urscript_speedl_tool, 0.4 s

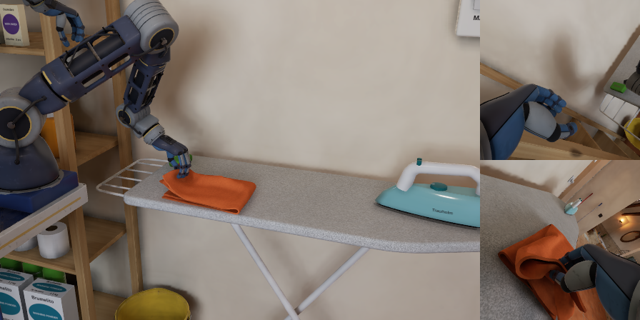R -169 529 1284, 14 99 -4, 93 -15 -34, 0, tips 15 39 101, 17 53 106, 2 50 105, -11 45 103. L -460 170 1367, 9 98 15, -50 18 -85, 31, tips 12 -18 104, 18 -61 105, 3 -61 105, -11 -61 103. Camera 1465, 0 36 93, 100 0 0

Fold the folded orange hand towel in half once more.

speedl(in_tool([0.000, 0.077, -0.091, 0.02, -0.01, 0.00]), a=5) # right
rq_move(255) # right
set_thumb([0.001, 0.002, -0.002]) # right
set_index([0.000, -0.003, 0.000]) # right
set_middle([0.001, -0.003, 0.000]) # right
set_ring([0.000, -0.002, -0.001]) # right
speedl(in_tool([0.000, 0.000, 0.000, 0.00, 0.00, 0.00]), a=5) # left
rq_move(159) # left
set_thumb([0.000, 0.000, 0.000]) # left
set_index([0.000, 0.000, 0.000]) # left
set_middle([0.000, 0.000, 0.000]) # left
set_ring([0.000, 0.000, 0.000]) # left
